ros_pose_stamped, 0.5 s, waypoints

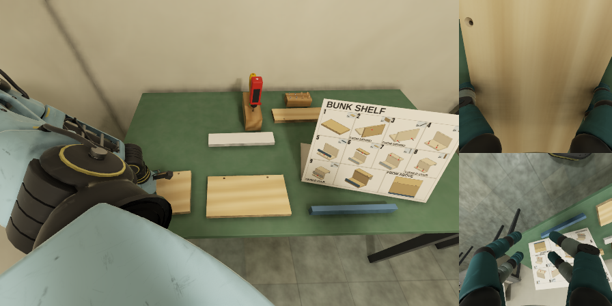R 406 -262 317, 34 5 -94, -15 99 0, 41, tips 19 -28 131, 19 28 131, -19 28 131, -19 -28 131. L 171 462 6, 1 1 -100, -59 -81 -2, 112, tips 19 88 118, 19 -91 116, -19 -94 113, -19 85 120. Base. Head 42 52. Camera 108 49 667, 46 41 -79, 66 -75 0
right_pose: {position: {x: 0.4064, y: -0.2619, z: 0.3169}, orientation: {x: -0.073, y: 0.982, z: 0.013, w: 0.172}}
right_gripper: {position: 0.0407}
right_thumb: {thumb_x: 0.0187, thumb_y: -0.0285, thumb_z: 0.1314}
right_index: {index_x: 0.0186, index_y: 0.0284, index_z: 0.1312}
right_middle: {middle_x: -0.0186, middle_y: 0.0280, middle_z: 0.1309}
right_ring: {ring_x: -0.0186, ring_y: -0.0279, ring_z: 0.1311}
left_pose: {position: {x: 0.1707, y: 0.4615, z: 0.0058}, orientation: {x: -0.950, y: 0.312, z: -0.004, w: 0.008}}
left_gripper: {position: 0.1117}
left_thumb: {thumb_x: 0.0188, thumb_y: 0.0880, thumb_z: 0.1178}
left_index: {index_x: 0.0186, index_y: -0.0907, index_z: 0.1157}
left_middle: {middle_x: -0.0186, middle_y: -0.0937, middle_z: 0.1133}
left_ring: {ring_x: -0.0186, ring_y: 0.0846, ring_z: 0.1198}
base: {forward: 0.0000, left: 0.0000, turn_left: 0.000}
head: {pan: 0.725, tilt: 0.913}

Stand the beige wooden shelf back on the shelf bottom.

right_pose: {position: {x: 0.4049, y: -0.2630, z: 0.3171}, orientation: {x: -0.073, y: 0.982, z: 0.014, w: 0.173}}
right_gripper: {position: 0.0411}
right_middle: {middle_x: -0.0186, middle_y: 0.0283, middle_z: 0.1310}
right_ring: {ring_x: -0.0186, ring_y: -0.0282, ring_z: 0.1312}
left_pose: {position: {x: 0.1672, y: 0.4583, z: 0.0021}, orientation: {x: -0.951, y: 0.310, z: -0.002, w: 0.002}}
left_thumb: {thumb_x: 0.0187, thumb_y: 0.0836, thumb_z: 0.1211}
left_index: {index_x: 0.0186, index_y: -0.0823, index_z: 0.1216}
left_middle: {middle_x: -0.0186, middle_y: -0.0826, middle_z: 0.1222}
left_ring: {ring_x: -0.0186, ring_y: 0.0819, ring_z: 0.1216}
base: {forward: -0.0731, left: -0.0686, turn_left: -0.002}
